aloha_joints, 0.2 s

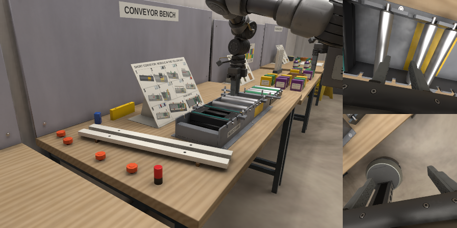R joints 131 50 -128 130 -70 16 -15, 411 -339 1048, 1 0 -100, 0 -100 0, 110. L joints 108 17 -121 102 -61 12 17, 519 151 950, 0 0 -100, 41 -91 0, 39. Torso joints 755. Base. Camera -265 966 1214, 81 -48 -33, -51 -86 1
[1.879, 0.293, -2.117, 1.776, -1.072, 0.201, 0.298, 0.35, 2.282, 0.864, -2.228, 2.274, -1.221, 0.278, -0.259, 1.00, 0.755, 0.000, 0.000, 0.000]

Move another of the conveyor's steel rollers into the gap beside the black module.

[1.867, 0.151, -2.084, 1.600, -1.097, 0.280, 0.286, 0.35, 2.283, 0.864, -2.227, 2.276, -1.221, 0.278, -0.256, 1.00, 0.755, 0.000, 0.000, 0.000]
